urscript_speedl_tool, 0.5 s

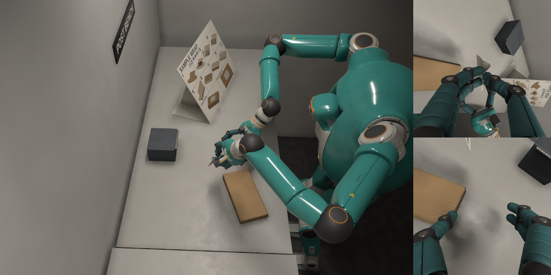R 117 1069 887, -55 80 -25, -60 -17 78, 90, tips 0 -54 146, 12 52 147, -12 53 147. L 57 954 770, -34 81 48, -50 -59 63, 0, tips 0 9 146, 12 -5 147, -12 -5 147. Base. Camera 1141, 1 74 67, 100 -1 0

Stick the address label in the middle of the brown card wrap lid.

speedl(in_tool([0.000, 0.000, 0.000, 0.00, 0.00, 0.00]), a=5) # right
rq_move(73) # right
set_thumb([0.000, 0.000, 0.000]) # right
set_index([0.000, 0.000, 0.000]) # right
set_middle([0.000, 0.000, 0.000]) # right
speedl(in_tool([-0.094, -0.179, 0.014, -0.04, -0.35, 0.52]), a=5) # left
rq_move(255) # left
set_thumb([0.000, 0.000, 0.000]) # left
set_index([0.000, 0.000, 0.000]) # left
set_middle([0.000, 0.000, 0.000]) # left
set_base([0.000, 0.000, 0.000])
